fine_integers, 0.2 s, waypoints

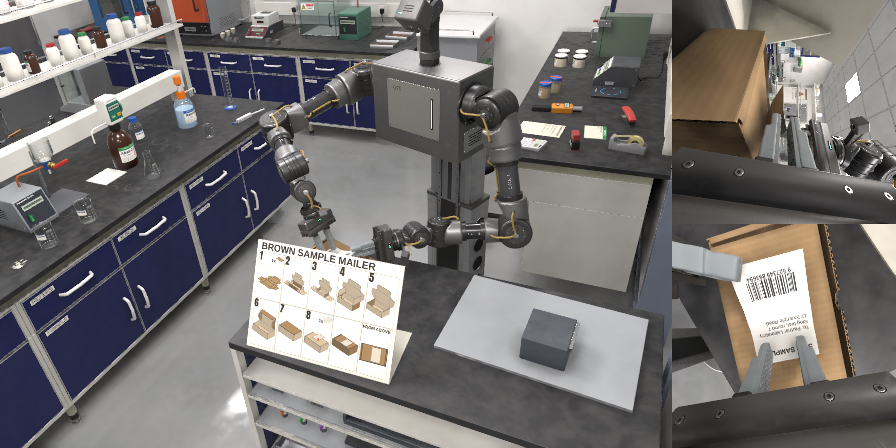R 521 -27 974, -4 37 -93, 100 3 -3, 30. L 488 64 988, 91 -41 -1, -7 -16 98, 10. Base. Camera 1415 1117 1995, -53 -65 -54, -73 68 -9
52100,-2728,97396,-19700,-20245,-3427,2987,48767,6354,98849,14805,7818,10252,1000,0,0,0

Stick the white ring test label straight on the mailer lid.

52113,-2723,97180,-19703,-20255,-3420,2989,48300,6568,98926,14787,7816,10247,1000,2,4,-1
